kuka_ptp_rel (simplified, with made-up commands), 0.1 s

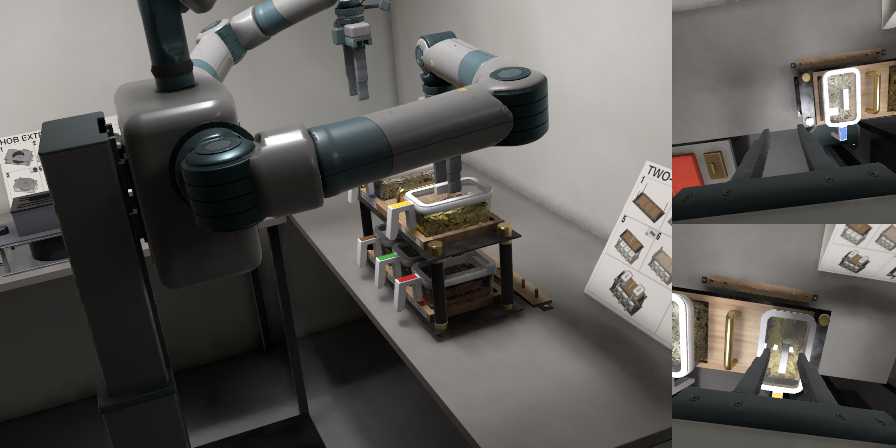R joints 93 6 -86 93 -87 94 -92, 549 85 286, 0 0 -100, 1 -100 0, 50. L joints 108 71 -86 102 101 -109 34, 521 488 400, 0 0 -100, 1 -100 0, 50. Torso joints 778. Base. Camera -51 -1194 820, 25 89 -39, 94 -32 -12

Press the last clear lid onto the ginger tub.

R: PTP_REL {A1 0.68, A2 -0.08, A3 0.50, A4 -0.05, A5 0.70, A6 0.52, A7 0.12}
